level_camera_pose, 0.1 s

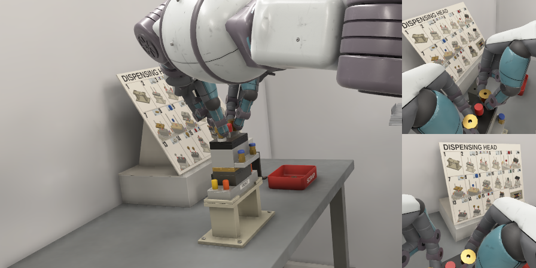R 53 172 1051, -39 91 -12, -29 0 96, 9, tips 20 36 153, 24 77 155, 9 55 79. L 15 171 988, 39 91 12, 30 0 -96, 8, tips 21 -38 153, 23 -79 155, 9 -55 79. Camera 404, -2 18 98, 99 11 0
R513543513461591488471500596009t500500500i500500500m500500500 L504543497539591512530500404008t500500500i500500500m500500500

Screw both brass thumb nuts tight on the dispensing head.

R513543513462592486464499593009t501499500i500501500m500499501 L504543497538591515537500407009t500501500i500499500m500501501
